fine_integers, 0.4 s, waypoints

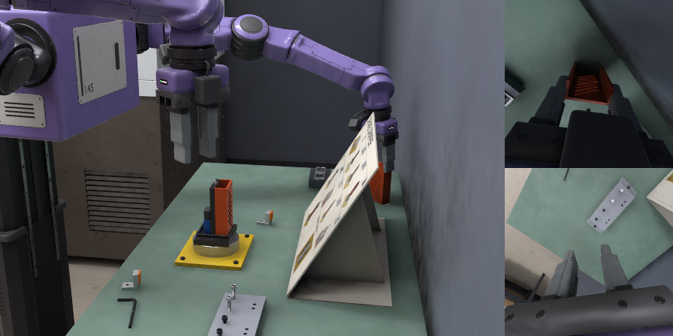R 461 -331 332, 0 0 -100, 54 84 0, 34. L 671 417 103, 10 10 -99, 73 -69 0, 57. Base. Camera 788 -1147 593, -27 91 -31, 96 28 0
46097,-33057,33194,8926,30117,25,3379,67089,41690,10261,-28327,-12228,-1952,5712,0,0,0

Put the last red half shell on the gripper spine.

46091,-33081,33189,8923,30109,34,3379,66988,41655,11560,-28329,-12222,-1961,4750,-9,0,-1
